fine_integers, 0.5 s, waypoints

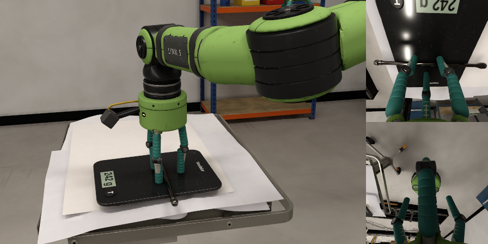R 516 -330 995, 0 0 -100, 0 -100 0, 102. L 483 362 823, 5 -4 -100, 98 -20 5, 46. Camera 61 883 1150, 55 -76 -33, -81 -58 -2
51579,-32961,99466,-31402,22,15,10193,48298,36234,82259,23914,19496,199,4635

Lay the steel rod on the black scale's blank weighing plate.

51589,-32924,99488,-31405,22,15,10197,48195,36393,84418,23896,19491,203,4640
